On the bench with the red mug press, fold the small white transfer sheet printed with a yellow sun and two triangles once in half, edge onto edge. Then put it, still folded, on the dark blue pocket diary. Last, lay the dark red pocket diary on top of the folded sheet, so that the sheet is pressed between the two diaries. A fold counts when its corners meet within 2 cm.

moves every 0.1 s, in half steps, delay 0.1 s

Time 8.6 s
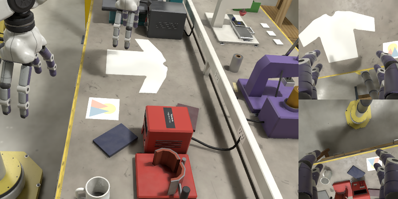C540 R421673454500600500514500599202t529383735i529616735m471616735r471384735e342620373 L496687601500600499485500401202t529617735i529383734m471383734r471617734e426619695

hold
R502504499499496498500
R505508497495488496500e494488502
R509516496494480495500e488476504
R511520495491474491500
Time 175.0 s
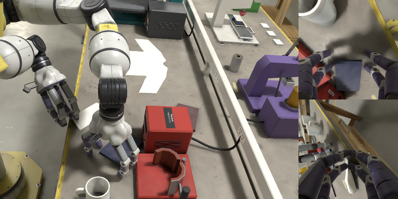C540 R443734482551569449450572548000t530492735i529511735m471510734r471486736e375640415 L493737436500600500416500555124t529574735i529425735m471425735r471575735e465640550

Lt500499500i500502500m500502500r500498500
L498500501t500492499i500513499m500514499r500486499
Lt500483498i500526497m500526497r500474497
L500500500t500476497i500534495m500534495r500466495
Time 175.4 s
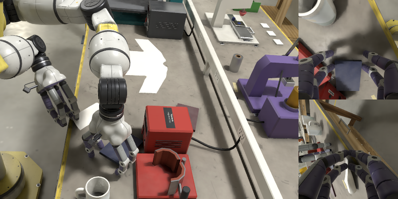C540 R443734482551569449450572548000t530492735i529511735m471510734r471486736e375640415 L493737436500600500416500555089t529558734i529444734m471435735r471565735e465640550

Lt500505501i500493501m500502500r500498500
Lr500497500
hold
Lr500495500
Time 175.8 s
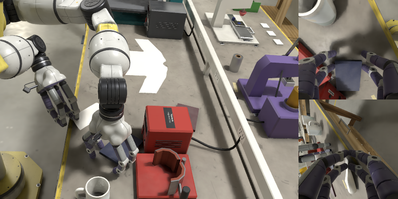C540 R443734482551569449450572548000t530492735i529511735m471510734r471486736e375640415 L493737436500600500416500555095t529561735i529441735m471434735r471566735e465640550

Lm500504500
Lr500494500
Li500499500
Lm500505500r500493500
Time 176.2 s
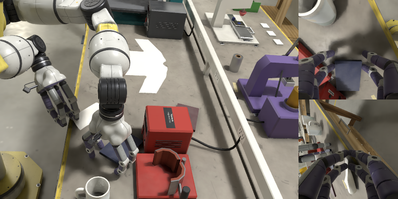C540 R443734482551569449450572548000t530492735i529511735m471510734r471486736e375640415 L493737436500600500416500555100t529563735i529438735m471434735r471566735e465640550

hold
Lm500506499r500492499
Lm500507499r500492499
Lr500491499
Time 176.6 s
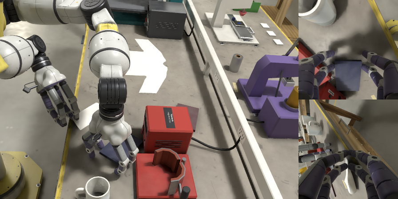C540 R443734482551569449450572548000t530492735i529511735m471510734r471486736e375640415 L493737436500600500416500555100t529563735i529437735m471434735r471565735e465640550

Lm500508500
Lr500491499
Lm500509500
Lr500490499
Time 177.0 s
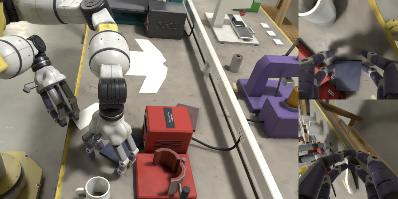C540 R443734482551569449450572548000t530492735i529511735m471510734r471486736e375640415 L493737436500600500416500555100t529563735i529437735m471434735r471565734e465640550

Lm500510499
hold
Lm500511499r500489499
hold
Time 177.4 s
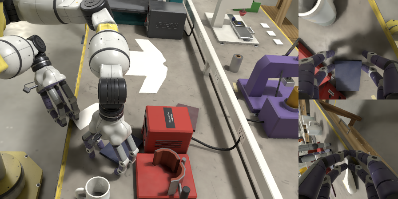C540 R443734482551569449450572548000t530492735i529511735m471510734r471486736e375640415 L493737436500600500416500555100t529563735i529437735m471434735r471565734e465640550

Lm500511499
Lm500512499r500488499
hold
Lm500513499
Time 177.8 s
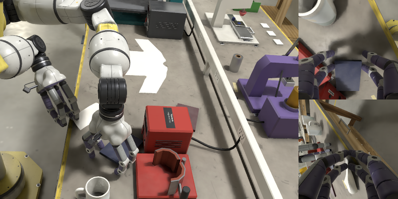C540 R443734482551569449450572548000t530492735i529511735m471510734r471486736e375640415 L493737436500600500416500555100t529563735i529437735m471435735r471565734e465640550

Lr500487499
hold
Lm500514499
Lr500486499
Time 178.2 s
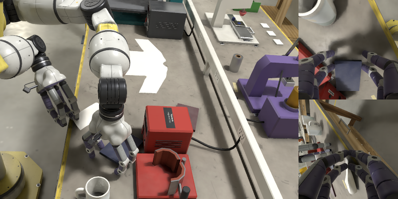C540 R443734482551569449450572548000t530492735i529511735m471510734r471486736e375640415 L493737436500600500416500555100t529563735i529437735m471435735r471565734e465640550

Lm500515499
hold
Lr500485499
Lm500516499
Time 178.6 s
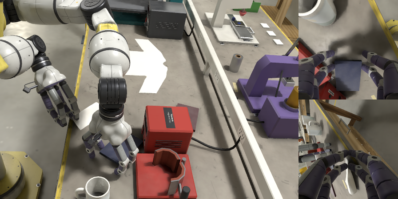C540 R443734482551569449450572548000t530492735i529511735m471510734r471486736e375640415 L493737436500600500416500555100t529563735i529437735m471435735r471565734e465640550

hold
Lr500484499
Lm500517499
Lm500517498
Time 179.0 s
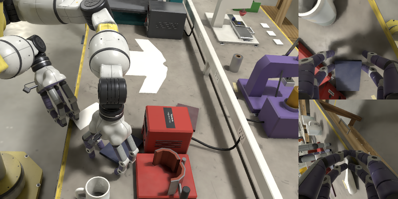C540 R443734482551569449450572548000t530492735i529511735m471510734r471486736e375640415 L493737436500600500416500555100t529563735i529437735m471435735r471565735e465640550

Lr500483499
Lm500518498
hold
Lr500482498
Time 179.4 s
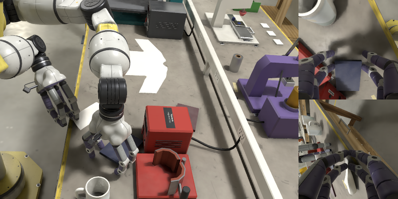C540 R443734482551569449450572548000t530492735i529511735m471510734r471486736e375640415 L493737436500600500416500555100t529563735i529437735m471435735r471565735e465640550

hold
Lm500519498
Lr500481498
hold
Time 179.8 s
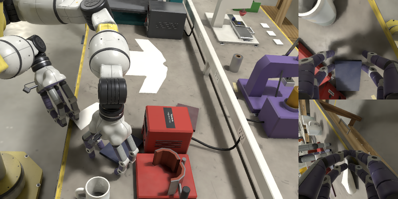C540 R443734482551569449450572548000t530492735i529511735m471510734r471486736e375640415 L493737436500600500416500555100t529563735i529437735m471435735r471565735e465640550

Lm500520498
Lr500480498
hold
Lm500521497
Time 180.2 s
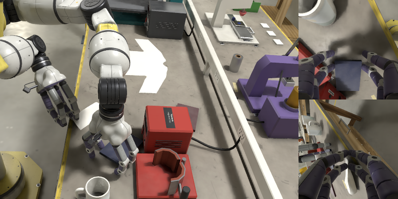C540 R443734482551569449450572548000t530492735i529511735m471510734r471486736e375640415 L493737436500600500416500555100t529563735i529437735m471435735r471565735e465640550

Lr500480497
Lr500479497
hold
Lm500522497
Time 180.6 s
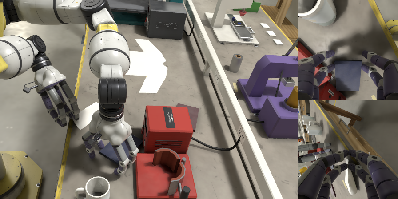C540 R443734482551569449450572548000t530492735i529511735m471510734r471486736e375640415 L493737436500600500416500555100t529563735i529437735m471435735r471565735e465640550

hold
Lr500478497
hold
Lm500523497
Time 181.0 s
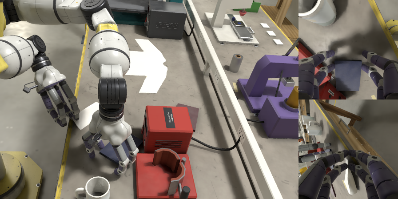C540 R443734482551569449450572548000t530492735i529511735m471510734r471486736e375640415 L493737436500600500416500555100t529563735i529437735m471435735r471565735e465640550

hold
Lr500477497
hold
Lm500524497
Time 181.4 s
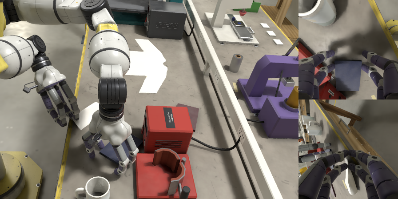C540 R443734482551569449450572548000t530492735i529511735m471510734r471486736e375640415 L493737436500600500416500555100t529563735i529437735m471435735r471565735e465640550

hold
Lr500476497
Lr500476496
Lm500525497
